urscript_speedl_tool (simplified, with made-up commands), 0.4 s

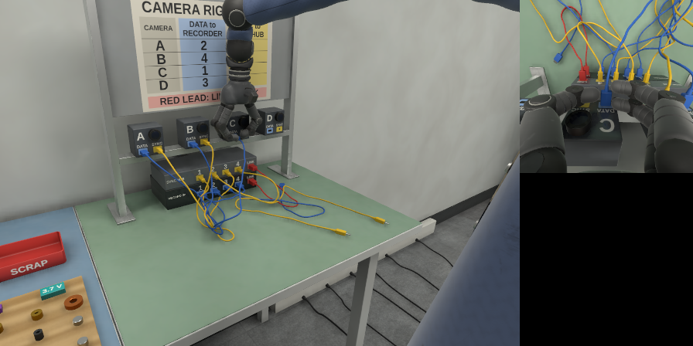R -64 300 1011, -4 100 3, -84 -2 -55, 16, tips 0 -21 158, 15 16 159, -15 19 159. Base. Camera 1296, 1 38 93, 100 -2 0

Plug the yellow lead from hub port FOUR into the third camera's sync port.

speedl(in_tool([0.000, 0.000, 0.000, 0.00, 0.00, 0.00]), a=5)
rq_move(209)
set_thumb([0.000, 0.001, 0.000])
set_index([0.000, 0.013, 0.003])
set_middle([0.000, 0.002, 0.001])
set_base([0.000, 0.000, 0.000])
